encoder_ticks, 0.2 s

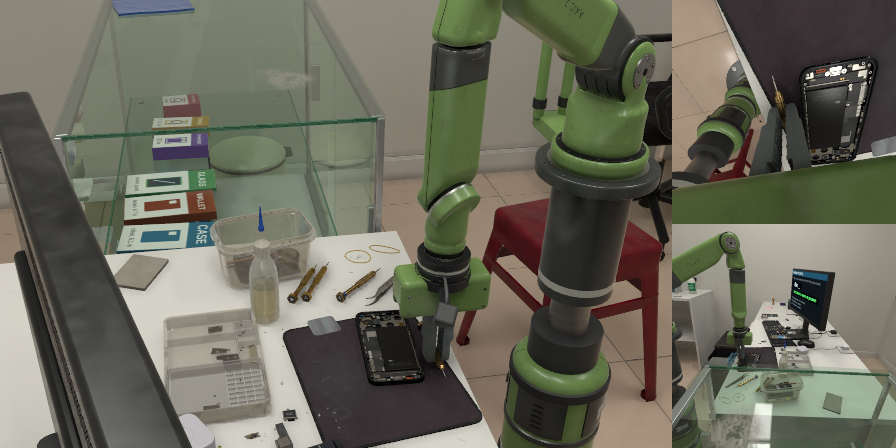R joints -31 53 126 3 1 -64, 267 159 0, 0 0 -100, 100 2 0, 8. Camera 527 922 652, -15 -86 -49, -99 17 0
1698,2655,3484,2081,2055,1323,8

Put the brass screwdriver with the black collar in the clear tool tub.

1698,2633,3491,2063,2072,1332,0
